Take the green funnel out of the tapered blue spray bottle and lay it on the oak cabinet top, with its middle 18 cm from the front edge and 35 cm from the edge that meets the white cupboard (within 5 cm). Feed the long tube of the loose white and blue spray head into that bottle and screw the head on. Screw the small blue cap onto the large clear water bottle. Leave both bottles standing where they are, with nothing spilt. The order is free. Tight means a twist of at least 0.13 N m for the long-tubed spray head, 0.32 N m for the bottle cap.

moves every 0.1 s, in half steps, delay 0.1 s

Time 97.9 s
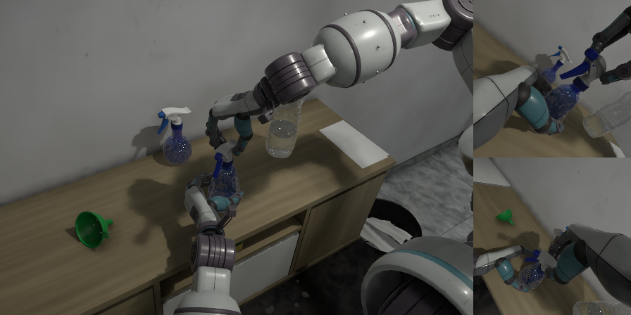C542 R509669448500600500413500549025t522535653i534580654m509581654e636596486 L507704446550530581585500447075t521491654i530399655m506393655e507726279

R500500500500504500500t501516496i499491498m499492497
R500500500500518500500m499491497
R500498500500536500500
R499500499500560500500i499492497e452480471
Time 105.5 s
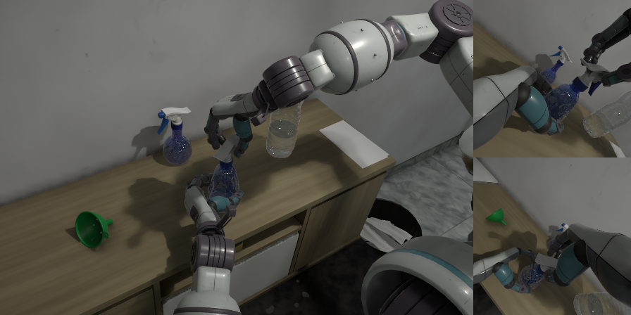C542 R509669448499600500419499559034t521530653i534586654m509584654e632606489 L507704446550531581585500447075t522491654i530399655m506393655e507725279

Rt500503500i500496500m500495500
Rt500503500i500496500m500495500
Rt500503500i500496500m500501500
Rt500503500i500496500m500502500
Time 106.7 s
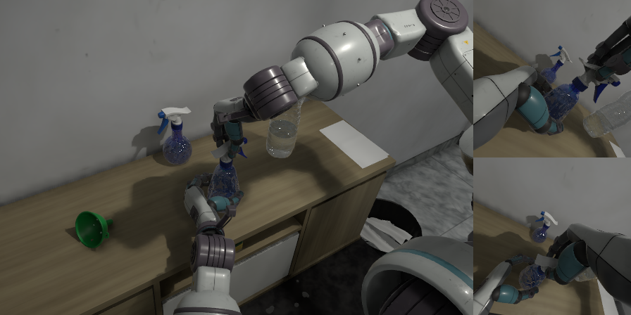C542 R509670448499600499465501594021t521536653i533577654m509578654e618601480 L507704446550531581585500447075t522491654i530399655m506393655e507725279

R497500500503592497500e422478436
R497500500503592497500
R497500500503592497500
R497500503500590497500e441514457
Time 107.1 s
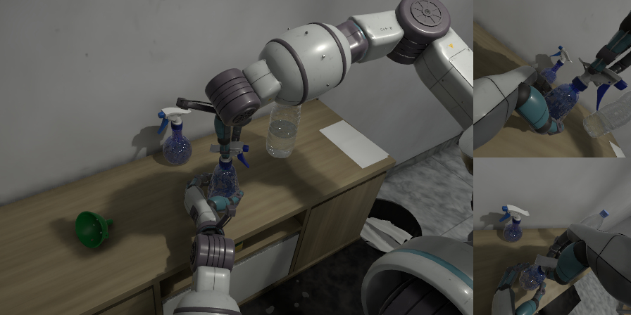C542 R508670448499600500529501596021t521536653i533577654m509578654e603598469 L507704446550531581585499447074t522491654i530399655m506393655e507725279

R498502504500590497500e451492450
R500500503500590497500e457476445
R499500501501592499500e461476446
R497500503501592499500e470488459
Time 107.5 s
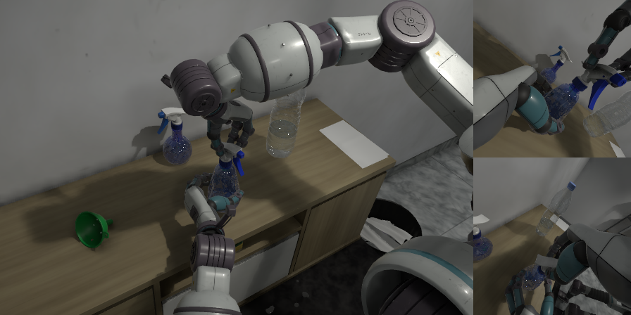C542 R508670448499600500586501552021t520536653i533577654m509578654e591596457 L507704446550531581585499447074t523491654i530399655m506393655e507725279

R498500504500592497500e475506476
R498502504499590499500
R500502503497590500500e500542527
R500502503497590500500e514568553
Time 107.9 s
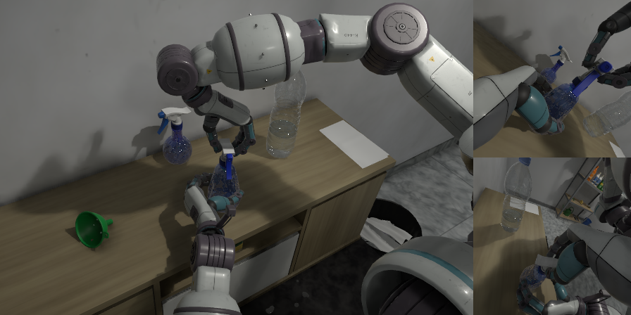C542 R508670448500600501600500497021t520536653i533577654m509578654e588598455 L507704446550531581585499447074t523491654i530399655m506393655e507725279

R501502504497588500500e524582567
R501502504499572499500e526578560 L500502500500500500500
R501500504497552500500e522562548
R499500501497528500500
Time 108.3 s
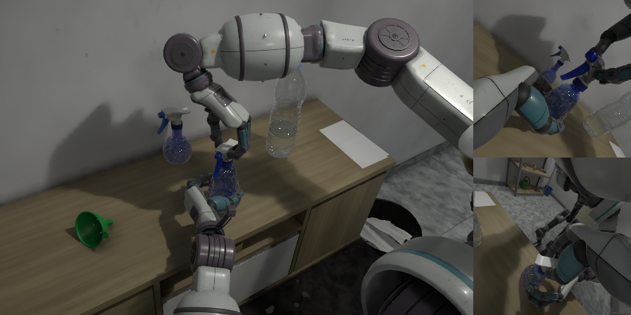C542 R508670448500600501581500442021t520536653i533577654m509578654e592612466 L507704446550531581585499447074t523491654i530399655m506393655e507725279

hold
hold
hold
R500502503
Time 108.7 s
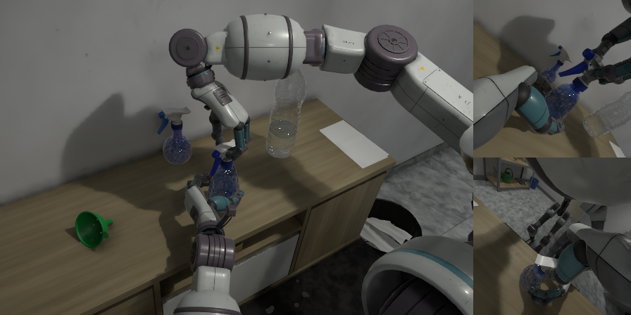C542 R508670448501600500574500432021t520536653i533577654m509578654e594616469 L507704446551531581585499447074t523491654i530399655m506393655e507725279

hold
R500500503t504516496
hold
hold
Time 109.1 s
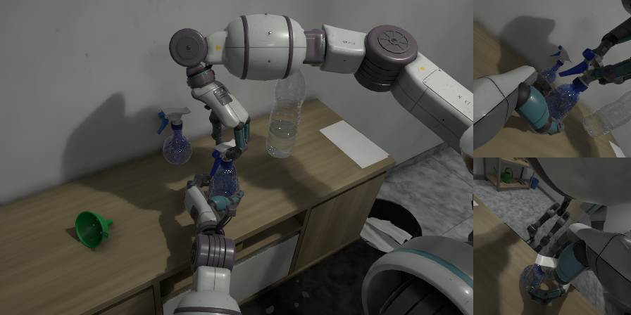C542 R508670449500600500574500432021t521536653i533577654m509578654e594616469 L507704446551531581585499447074t523491654i530399655m506393655e507725279

hold
hold
hold
Lt497485499i500510499m499505500
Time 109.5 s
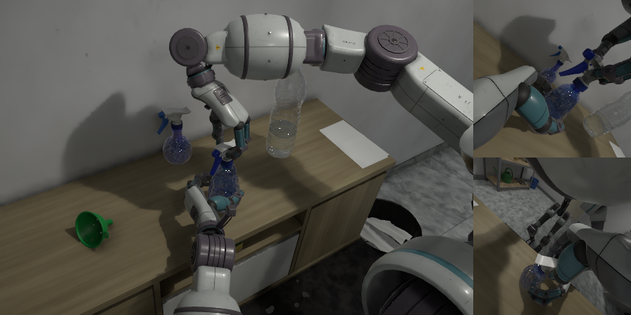C542 R508670449500600500574500432021t521537653i534578654m509578654e594616469 L507704446551531581585499447074t523491654i530399655m506393655e507725279

hold
hold
Rt502512497i499494498m500493497
Rt501505499i500498499m500497499
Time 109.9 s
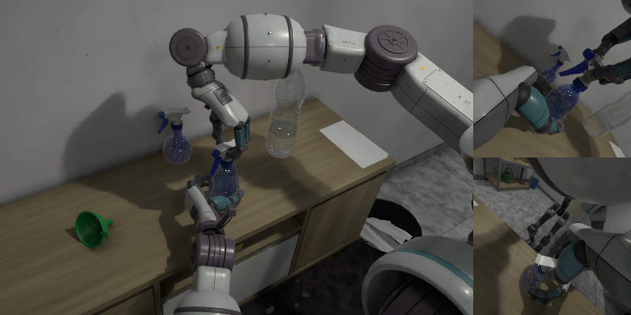C542 R508670449500600500574500432021t521537653i534578654m509578654e594616469 L507704446551531581585499447074t523490654i530399655m506393655e507725279

Rt500499500i500501500m500501500
hold
Rt500499500m500501500
Rt500499500i500501500
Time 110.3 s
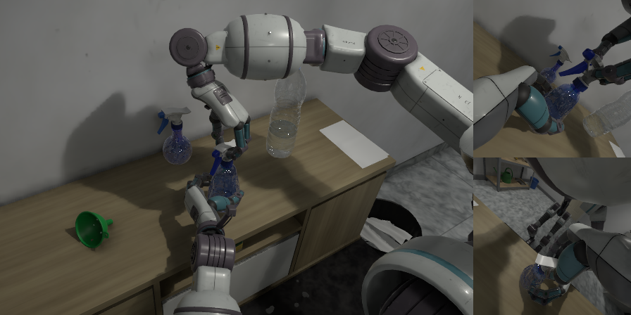C542 R508670449500600500574500432024t521535653i534579654m509580655e594616469 L507704446550531581585499447074t522490654i530399655m506393655e507725279

Rt500497500i500503500m500502500
Rt500493500i500507500m500508499
Rt500492500i500509500m500511499
Rt501495500m500510499
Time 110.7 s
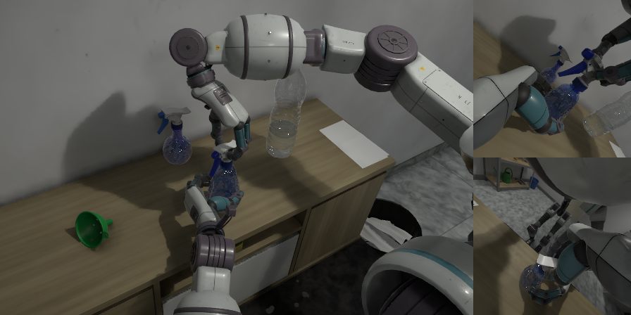C542 R508670449501600500574500432034t521530653i534584654m509585655e594616469 L507704446550531581585499447074t521491653i530399655m506393655e507725279

Ri500503500m500504500
Rm500499500
R500500500
R500488500
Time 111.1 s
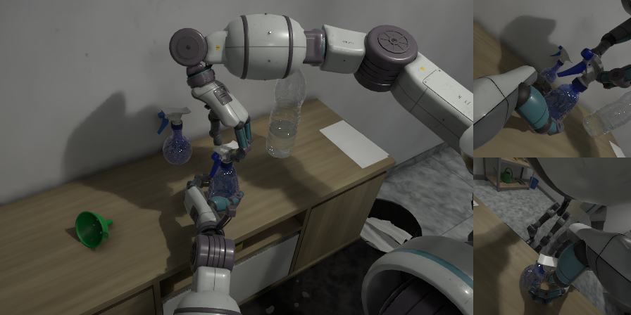C542 R508670449501600500574500432043t522527653i534589654m509591654e594616469 L507704446550531581585499447074t521491653i530399655m506393655e507725279

R500474500
R500464500
R500466500500498500500
R499478499500472500500e484442463
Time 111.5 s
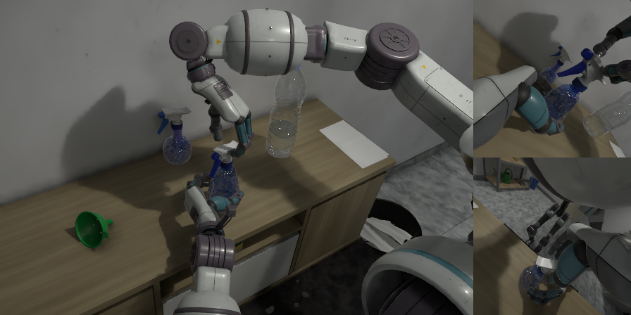C542 R508665449500600500574499432042t522527653i534589654m509590654e594614468 L507704446550531581585499447074t521491653i530399655m506393655e507725279

R499492499500440500500e472398425
R497496497503420500500e471386407
R499498499503408500500e478410417
R501500501501400499500
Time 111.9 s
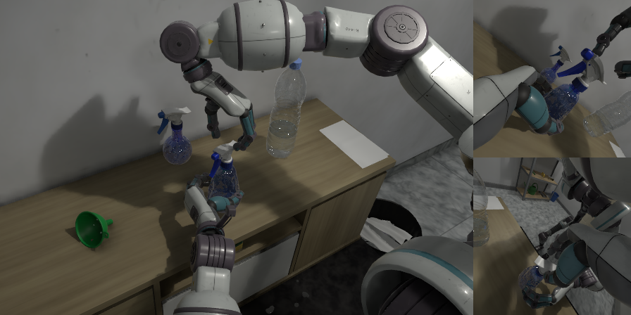C542 R508663449500600500592500462042t522527653i534589654m509590654e590598456 L507704446551530581585499447074t521491653i530399655m506393655e507725279

R503502503501394499500
R501500501501392499500e523490519
R500498497501390501500e538510550
R500500497501390501500e544526565 L500502503
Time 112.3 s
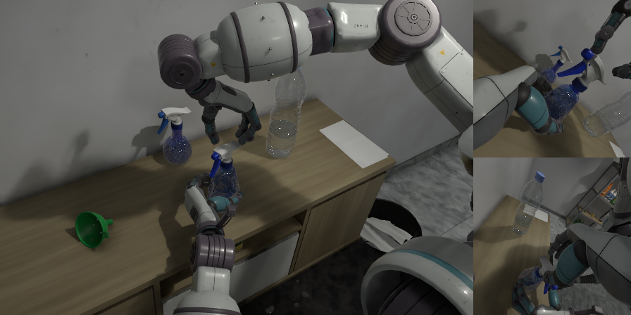C542 R508662449501600500594499534042t522527653i534589654m509590654e591590452 L507704446551530581585499447074t521491653i530399655m506393655e507725279

R500502500501390501500e550534571
R500502500501390501500e566506562
R501500499501392501500 L500502500
R503498497501392501500
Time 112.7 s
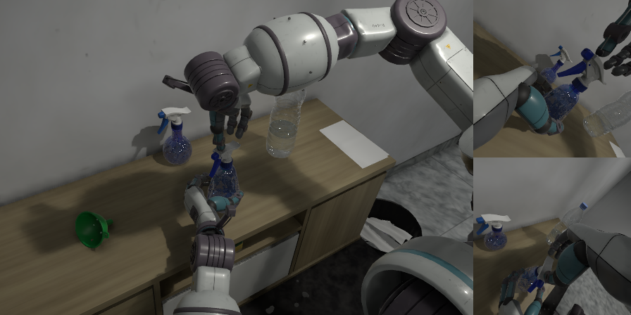C542 R508663448501600500533500595042t522527653i534589654m509590654e605593467 L507704446551530581585499447074t521491653i530400654m506393655e507725279

R501500499500390503500e592514570
R501502501497390503500
R503502503497390503500 Lt500485499m500505499
R501504501497400503500
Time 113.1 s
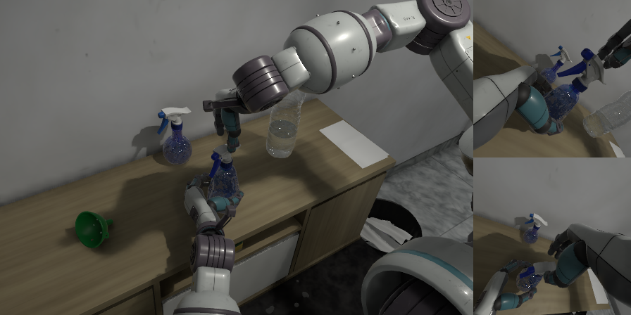C542 R509663448501600501466500594042t522527653i534589654m509590654e618595477 L507704446550530581585499447074t521491653i530400654m506393655e507725279

R501518501498438504500
R500532503
R499538499499496501500
R499532499t500501500i500499500m500499500
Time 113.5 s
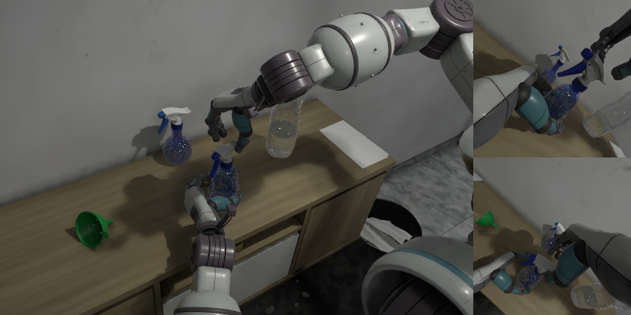C542 R509666448500600501427499568042t522527653i534589654m509590654e630603486 L507704446550531581585499447074t521491653i530400654m506393655e507725279

R500520500t500504500i500496500m500496500
hold
Ri500496500m500496500
Rt500503500i500496500m500496500
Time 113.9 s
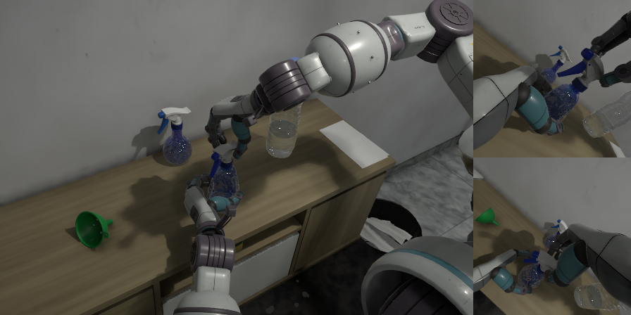C542 R509670448500600500427500568036t522530653i534586654m509587654e630605487 L507704446550531581585499447074t521491653i530400654m506393655e507725279

Ri500496500m500496500
Rt500503500i500496500m500496500
Rt499503500i500496500m500496500
Ri500496500m500496500
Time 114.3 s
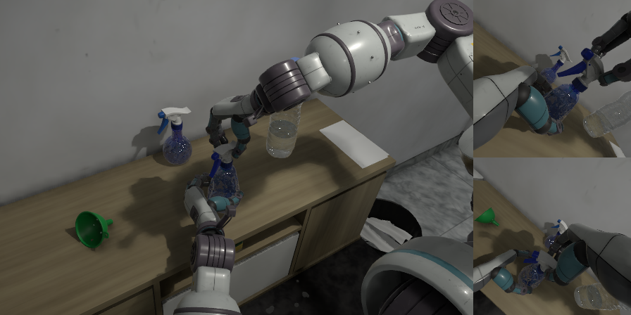C542 R509670448500600500427500568029t522533653i534581654m509582654e630605487 L507704446550531581585499447074t521491653i530400654m506393655e507725279

Rt500503500i500496500m500501500
R500502500500504500500t500498500i500496500
R500502500500520500500t500499500i499500500m500499500
R497502500500542500500t500507499i499497499m500495499e465478477
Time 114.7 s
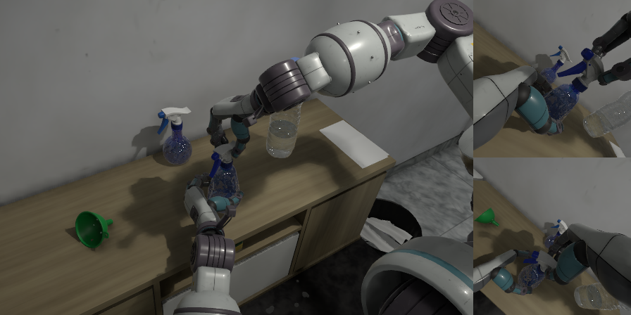C542 R509670448500600500427500569025t521534653i534578655m509582654e629605487 L507704446550531581585499447074t521491653i530400654m506393655e507725279

R496502498500566500500t501514497i499495498m500492498
R499500499501586499500t502518496i499493498m499491497
R499500499501594499500
R497500500501596499500i499493498m499491497e413488442
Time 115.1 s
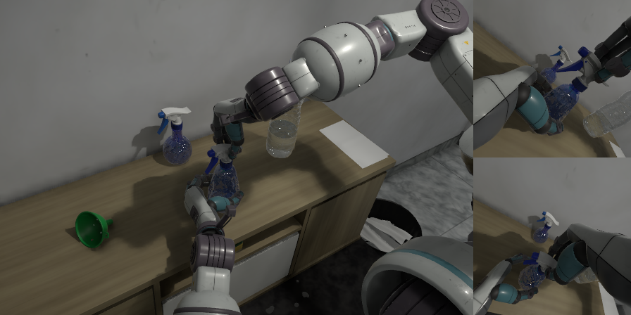C542 R509670448499600499463500593023t521535653i533576654m509580654e619601481 L507704446551531581585499447074t522491653i530400654m506393655e507725279

R497500500501594499500e419480436
R497500500500594497500
R497500500500596497500
R497500503500596497500e438512454
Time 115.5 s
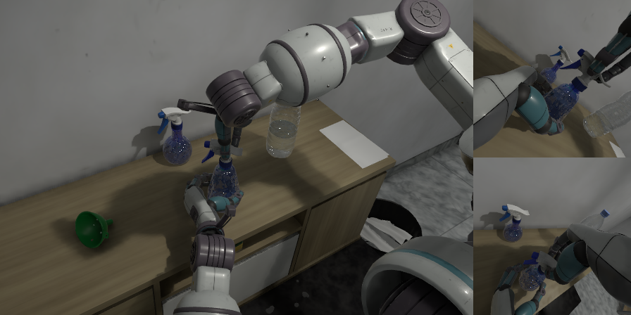C542 R509670448499600500529501596022t521535653i533576654m509580654e603599470 L507704446551531581585499447074t522491653i530399654m506393655e507725279

R499500501502594496500e448486444
R499500501503594497500e454476442
R499500501501596499500e464478449
R498500504500592500500e473490465
